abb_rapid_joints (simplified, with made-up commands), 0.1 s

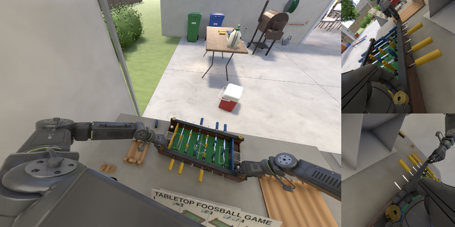R joints 73 59 -116 89 130 -45 -102, 400 -261 104, 1 0 -100, -23 97 0, 31, tips 12 17 104, 20 61 105, 5 60 105, -8 35 49, -18 33 45. L joints 37 63 -77 109 72 -31 -27, 385 189 101, 0 0 -100, -41 91 0, 18, tips 13 -25 104, 20 -54 105, 6 -56 105, -8 -36 47, -18 -35 43. Torso joints 861. Base. Camera 126 28 749, 62 24 -75, 36 -93 0
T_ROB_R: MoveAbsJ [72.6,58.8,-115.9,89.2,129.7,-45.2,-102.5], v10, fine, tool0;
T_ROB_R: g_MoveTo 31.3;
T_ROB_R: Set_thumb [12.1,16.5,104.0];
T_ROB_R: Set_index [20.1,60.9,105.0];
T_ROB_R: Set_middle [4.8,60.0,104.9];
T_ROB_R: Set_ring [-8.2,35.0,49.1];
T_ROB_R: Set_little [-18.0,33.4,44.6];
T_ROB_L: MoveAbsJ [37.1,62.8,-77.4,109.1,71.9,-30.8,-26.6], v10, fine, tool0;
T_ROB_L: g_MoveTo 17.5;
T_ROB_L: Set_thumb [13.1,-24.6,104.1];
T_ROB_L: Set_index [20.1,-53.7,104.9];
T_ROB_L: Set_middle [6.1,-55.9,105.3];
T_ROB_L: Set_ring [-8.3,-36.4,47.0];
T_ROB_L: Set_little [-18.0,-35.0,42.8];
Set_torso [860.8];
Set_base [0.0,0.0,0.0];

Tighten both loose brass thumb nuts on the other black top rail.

T_ROB_R: MoveAbsJ [74.2,49.5,-116.4,80.6,125.5,-64.7,-123.1], v400, fine, tool0;
T_ROB_R: g_MoveTo 38.2;
T_ROB_R: Set_thumb [12.4,13.0,104.5];
T_ROB_R: Set_index [20.1,63.6,105.7];
T_ROB_R: Set_middle [4.8,65.3,104.7];
T_ROB_R: Set_ring [-8.2,33.9,53.6];
T_ROB_R: Set_little [-17.4,32.6,48.0];
T_ROB_L: MoveAbsJ [37.1,63.0,-77.3,109.3,71.9,-30.8,-26.6], v10, fine, tool0;
T_ROB_L: g_MoveTo 2.7;
T_ROB_L: Set_thumb [14.0,-37.6,100.1];
T_ROB_L: Set_index [18.9,-47.6,102.9];
T_ROB_L: Set_middle [5.6,-48.1,102.4];
T_ROB_L: Set_ring [-8.4,-36.2,46.8];
T_ROB_L: Set_little [-17.7,-35.0,42.8];
Set_base [0.1,-0.1,0.0];
